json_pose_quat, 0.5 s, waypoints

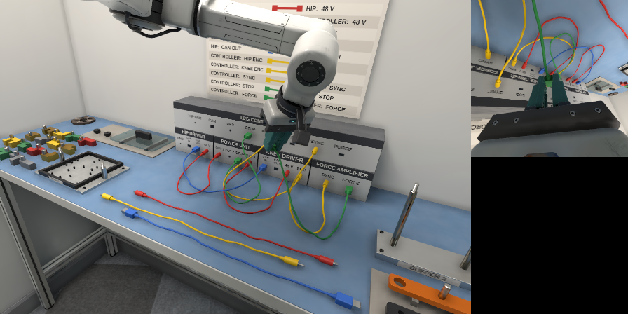R 768 -25 169, 36 35 -87, -69 73 0, 16. Base. Camera 218 -197 407, 81 39 -44, 46 -89 4
{"arm": {"position": [0.768, -0.025, 0.169], "rotation": [0.240, -0.357, 0.897, 0.098], "gripper": 0.016}, "base": [0.000, 0.000, 0.000]}

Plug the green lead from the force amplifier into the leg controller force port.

{"arm": {"position": [0.836, -0.147, 0.150], "rotation": [0.258, -0.122, 0.958, 0.030], "gripper": 0.000}}
